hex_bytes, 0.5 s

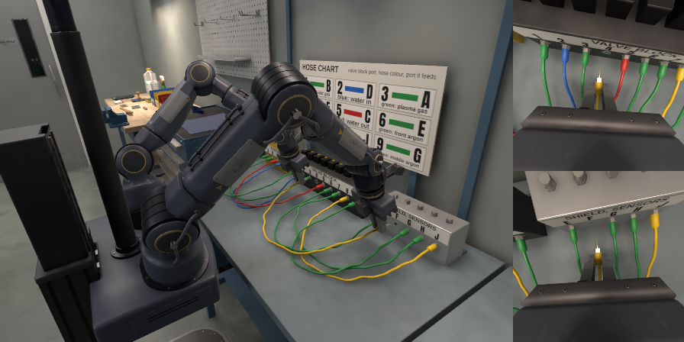R 303 501 703, 30 94 14, 42 0 -91, 12. L 126 500 1014, 28 94 19, 56 1 -83, 12. Base. Camera 575, -3 41 91, 100 7 0

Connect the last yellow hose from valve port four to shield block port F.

8D27EA91C855809736FFF8C385090F7BD7F68AFFFF800800800
